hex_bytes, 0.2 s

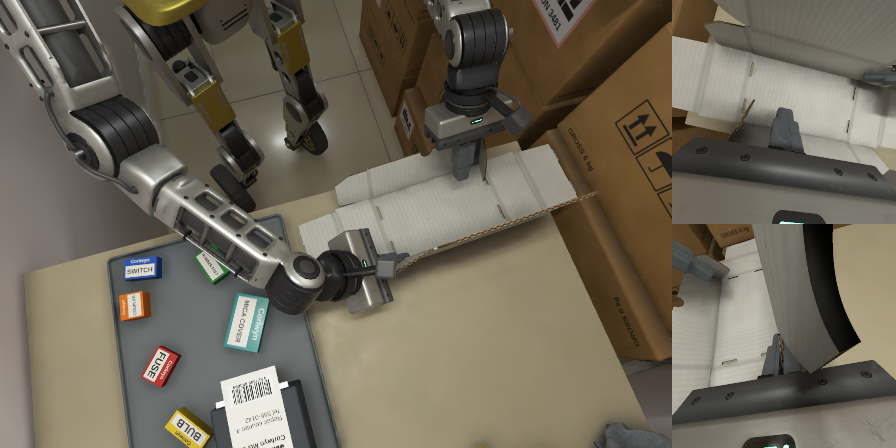R 111 606 109, 75 61 24, 30 0 -95, 3. L 207 572 252, 15 88 -46, -95 0 -32, 0. Base. Camera 642, 1 96 27, 100 -1 0

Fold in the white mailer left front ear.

800800800800800800FFF94271073880495580CFFF800800800
